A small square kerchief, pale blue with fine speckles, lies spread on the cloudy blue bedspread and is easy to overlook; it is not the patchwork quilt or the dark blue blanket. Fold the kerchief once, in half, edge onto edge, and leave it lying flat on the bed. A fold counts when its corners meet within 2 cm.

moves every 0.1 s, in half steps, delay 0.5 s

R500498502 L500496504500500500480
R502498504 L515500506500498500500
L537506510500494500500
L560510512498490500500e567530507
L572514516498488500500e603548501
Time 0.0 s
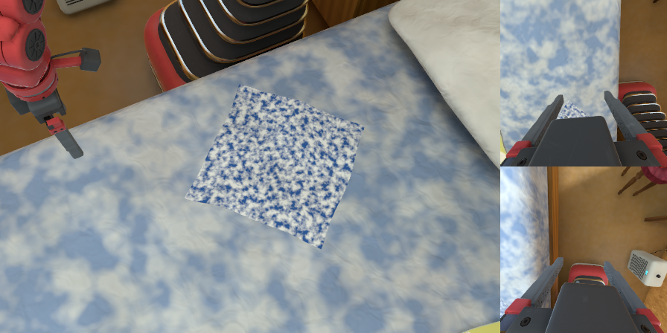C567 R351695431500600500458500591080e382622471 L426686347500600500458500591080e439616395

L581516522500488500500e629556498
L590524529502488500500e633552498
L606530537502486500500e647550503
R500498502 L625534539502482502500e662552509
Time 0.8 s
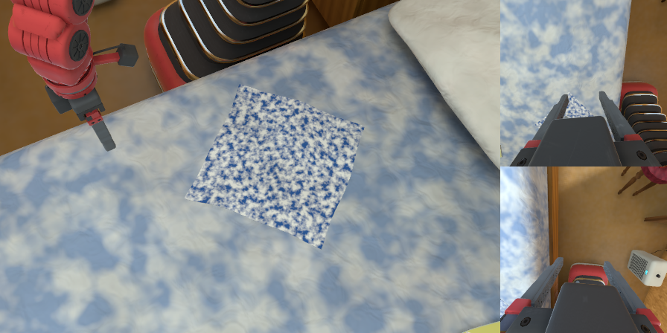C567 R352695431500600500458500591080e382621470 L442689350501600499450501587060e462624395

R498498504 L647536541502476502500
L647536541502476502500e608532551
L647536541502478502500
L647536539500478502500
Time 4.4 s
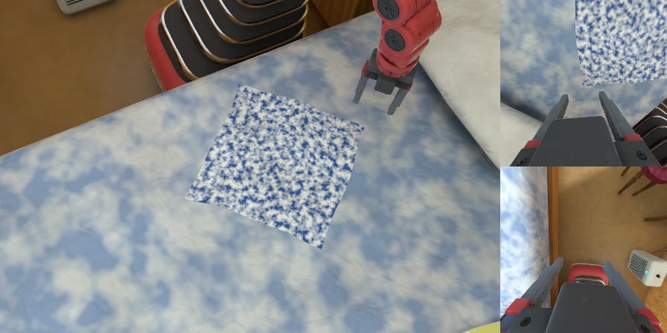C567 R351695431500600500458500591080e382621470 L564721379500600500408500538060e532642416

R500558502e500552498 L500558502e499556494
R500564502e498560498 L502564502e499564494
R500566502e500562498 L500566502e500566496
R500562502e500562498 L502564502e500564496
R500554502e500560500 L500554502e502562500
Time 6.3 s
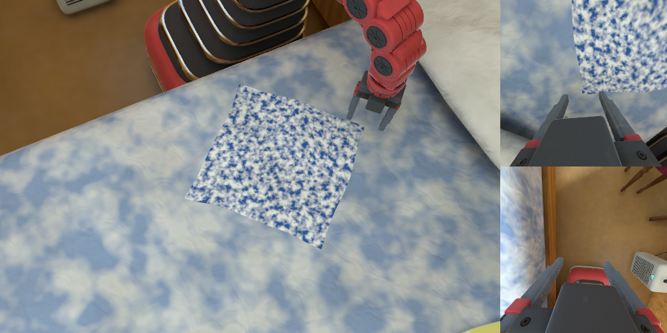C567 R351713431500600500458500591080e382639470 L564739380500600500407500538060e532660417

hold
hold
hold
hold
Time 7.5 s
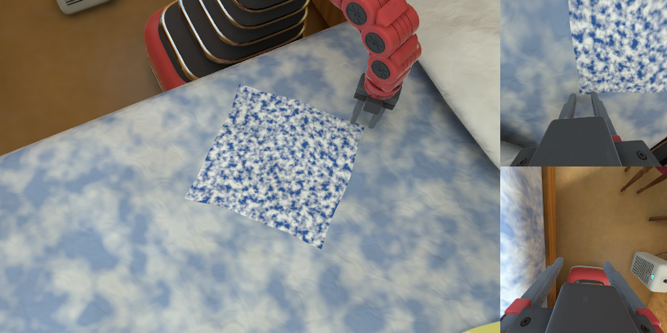C567 R351713431500600500458500591080e382639470 L564745383499600500407499536029e532663417

L500514500
L500512500
hold
hold
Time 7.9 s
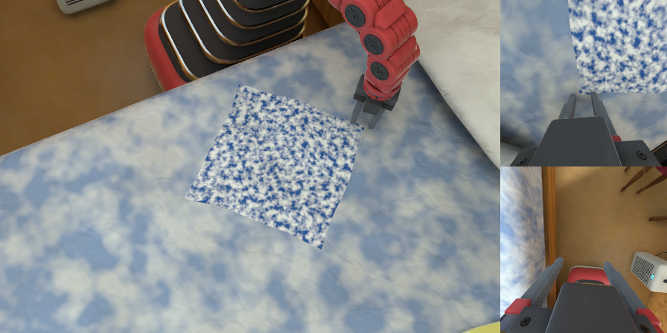C567 R351713431500600500458500591080e382639470 L564747383500600500407500536029e531664417

L500498502
hold
hold
hold
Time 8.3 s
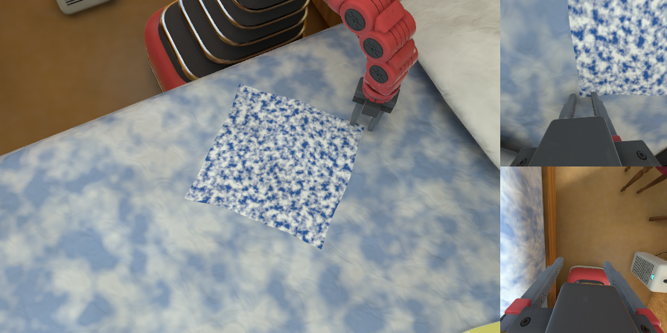C567 R351713431500600500458500591080e382639470 L564749383500600500407500536029e531664416

hold
hold
L500500502
L500502502500500500495
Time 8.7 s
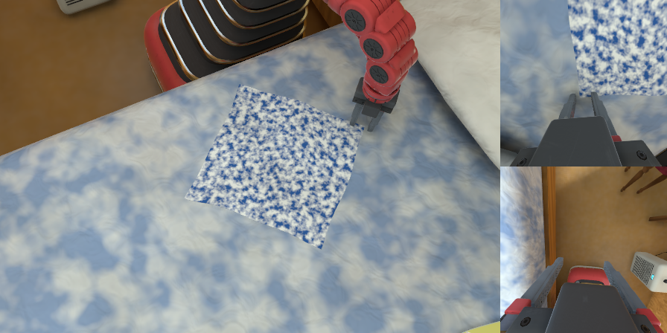C567 R351713431500600500458500591080e382639470 L564749383500600500407500536029e531664416

L498504502
L496502504500500500490
L496502504
L496502504500500498492
L494502505
L496502504500500498497
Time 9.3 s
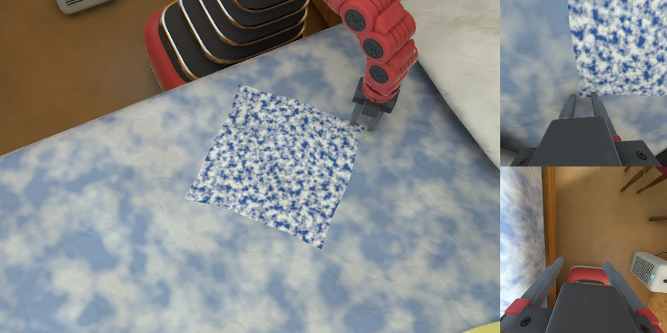C567 R351713431500600500458500591080e382639470 L564749383500600500407500536025e531664416

L494502505
L496502504500500500497
L494502505
L494502505
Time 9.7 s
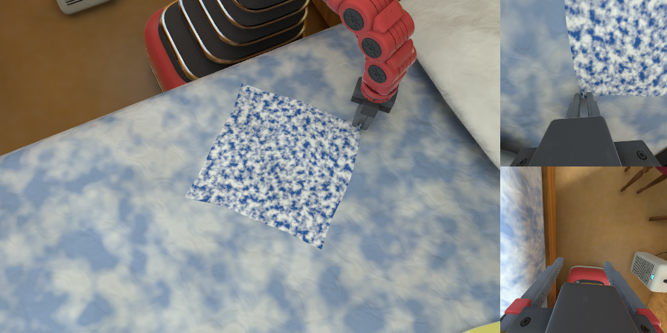C567 R351713431500600500458500591080e382639470 L564749383500600500407500536012e531665417

hold
L492502505
hold
L494502505
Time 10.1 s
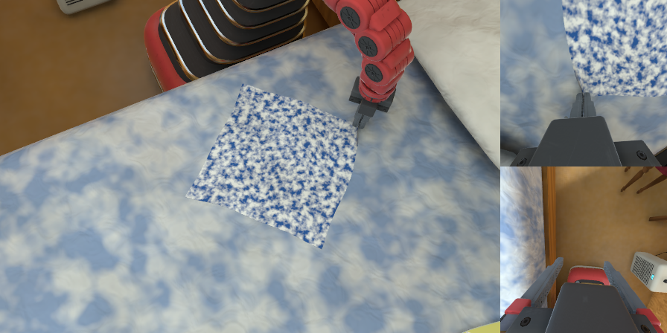C567 R351713431500600500458500591080e382639470 L563749383500600500407500536003e531665418

hold
L496500504
L494492505
L494482505
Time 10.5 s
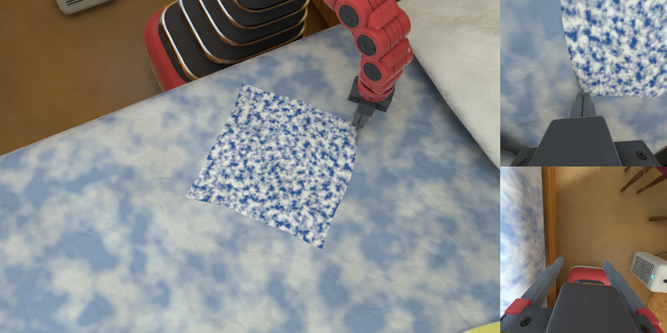C567 R351713431500600500458500591080e382639470 L562749384500600500407500536003e531666419

L492470505
L490462505
L492468505
hold
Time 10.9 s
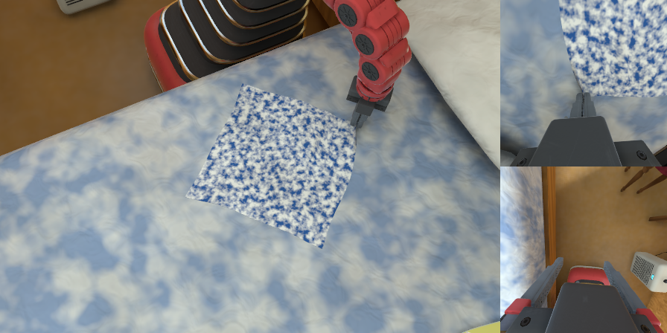C567 R351713431500600500458500591080e381639470 L561749384500600500407500536003e531666420

hold
hold
hold
hold
